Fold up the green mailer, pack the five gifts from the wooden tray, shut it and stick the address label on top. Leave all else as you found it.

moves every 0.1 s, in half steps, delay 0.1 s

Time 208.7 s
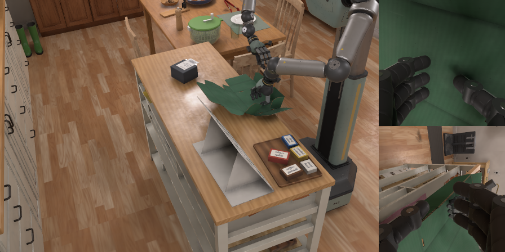C539 R577790737530550418517413454031t500475645i523523647m500523647r477523647e575693841 L563808679481593532547537420029t500524644i523477647m500477647r477477647e629724606

R460536485
R444500478
R439482469 Lt500517504
R443482460
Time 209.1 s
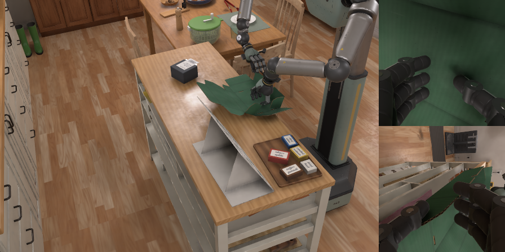C539 R569799734531549419517413454031t500475645i523523647m500523647r477523647e570699834 L563808679481593532547537420029t500524644i523477647m500477647r477477647e629724606

R455484445
R473490437
R494498433t500502500e472510458
R512506432t500502499
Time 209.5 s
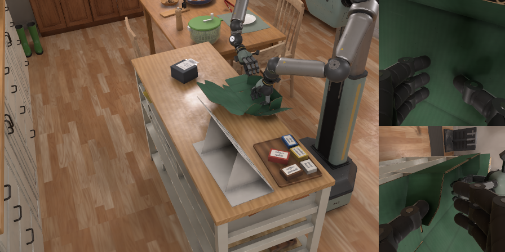C539 R559796723531549419517413454031t500474645i523523647m500523647r477523647e564701827 L563808679481593532547537420029t500523644i523477647m500477647r477477647e629724606

R533510435 Lt500517504
R548514448
R554518462 Lt500516504
R550518479
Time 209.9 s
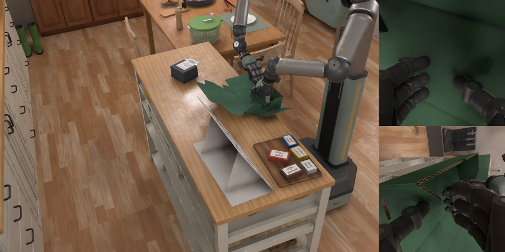C539 R565798709531550419518413454029t500476645i523523647m500523647r477523647e561706819 L563808679481593532547537420028t500523644i523477647m500477647r477477647e629724606

R534512491
R509500499
R484484508
R461466512503500501500
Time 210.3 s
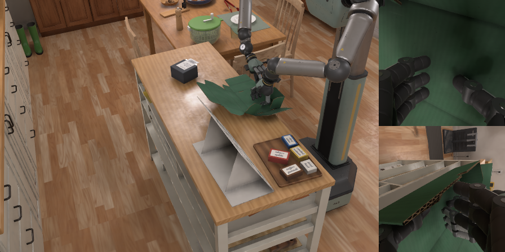C539 R571800707530550419518413454029t500476644i523523647m500523647r477523647e562709818 L563808679481593532547537420028t500523644i523477647m500477647r477477647e629725606

R440442518507500503500t500499501
R428428520512500504500
R410432522515500505500e482436504
R399450522515500505500
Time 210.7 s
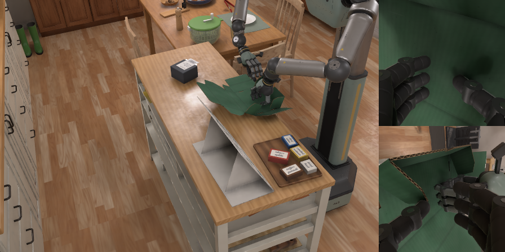C539 R559789711529554421519416449030t500476645i523523647m500523647r477523647e560699823 L563808679481593532547537420028t500523644i523477647m500477647r477477647e629724606

R389488525
R387522529502500499500
R390536532496500498500
R395534531
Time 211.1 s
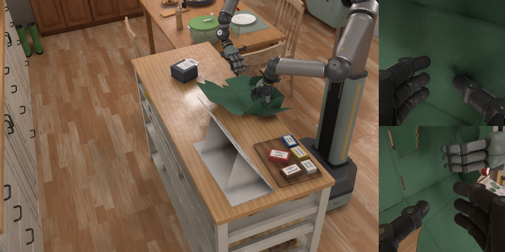C539 R535786717528559425521420444030t500475645i523523647m500523647r477523647e556694818 L563808679481593532547537420028t500523644i523477647m500477647r477477647e629724606

R419528524497500499500 Lt500517504
R444518515
R472508508
hold
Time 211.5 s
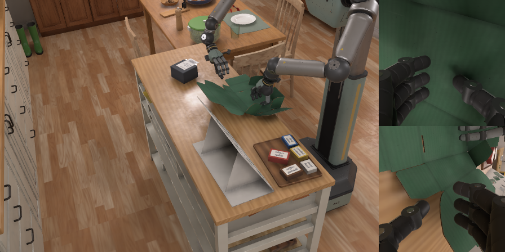C539 R516792723529557423520418447030t500475645i523523647m500523647r477523647e552699807 L563808679481593532547537420028t500523644i523477647m500477647r477477647e629724606

R502500499
hold
R502504499
R502520499 Lt500517503
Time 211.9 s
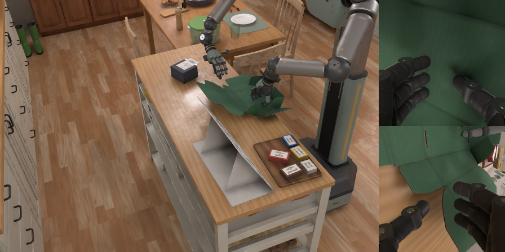C539 R516792723529557423520418446030t500475645i523523647m500523647r477523647e552699807 L563808679481593532547537420028t500523644i523477647m500477647r477477647e629724606

R501540502
R500554504
R502558499
R507538484
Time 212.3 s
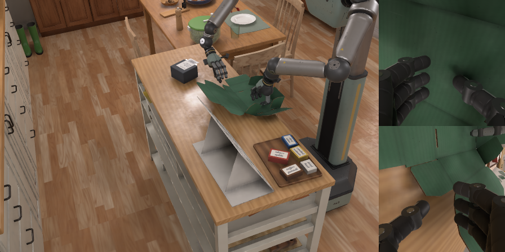C539 R516800723529557423520418446030t500475645i523523647m500523647r477523647e553704804 L563808679481593532547537420028t500523644i523477647m500477647r477477647e629724606

R512510469 Lt500517504
R513498464
R519496465
R530478480
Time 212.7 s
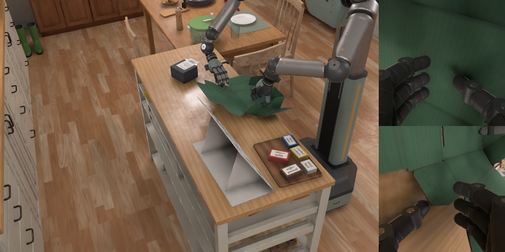C539 R517805718529557423520418446030t500475645i523523647m500523647r477523647e553708799 L563808679481593532547537420028t500523644i523477647m500477647r477477647e629724606

R540456497e500464547
R544450499e501460548
R548456490e504470537
R543464471t500501499e501482518
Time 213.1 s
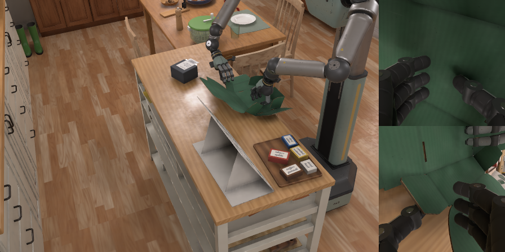C539 R525798716528558423520418446031t500474646i523523647m500523647r477523647e553702807 L563808679481593532547537420028t500523644i523477647m500477647r477477647e629725606

R537474454t500502499
R536490443
R532504438
R525518438t500502499 Lt500517505
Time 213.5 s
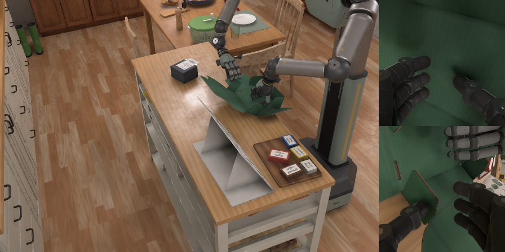C539 R533792707528557423520418446031t500474645i523523647m500523647r477523647e553700809 L563808679481593532547537420028t500523644i523477647m500477647r477477647e629725606

R516526441t500502499
R503532451
R493534465 L508518498t500517504
R492520479
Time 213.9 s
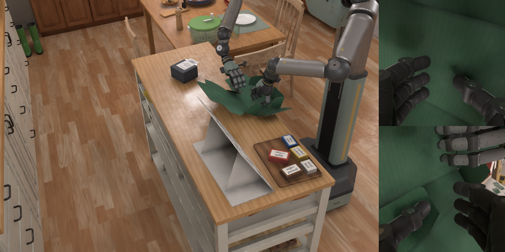C539 R537798695529557423520418446029t500476644i523523647m500523647r477523647e552706800 L563808679481593532547537420028t500523644i523477647m500477647r477477647e629724606

R497502495
R495480515t500499501
R493458527
R496436535512498500500e489440532
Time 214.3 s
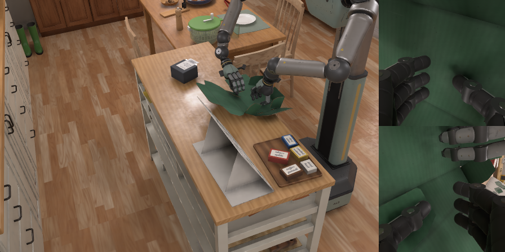C539 R535799694529557423520418446029t500477644i523523647m500523647r477523647e552707798 L563808679481593532547537420028t500523645i523477647m500477647r477477647e629725606

R505426535526496501500e480414521
R516428523540494501500e477408497 Lt500518503
R525440515552492501500
R514456512559490501500
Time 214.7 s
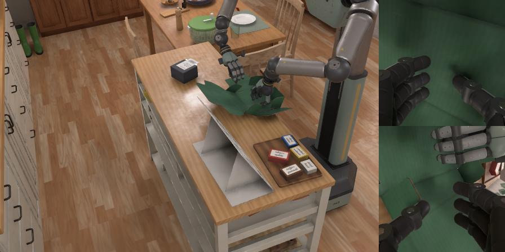C539 R537783701530573438522432430030t500476645i523523647m500523647r477523647e547686801 L563808679481593532547537420028t500523645i523477647m500477647r477477647e629724606

R498474515562490502500
R476490515560490503500
R462502514559490501500
R460506511555490502500
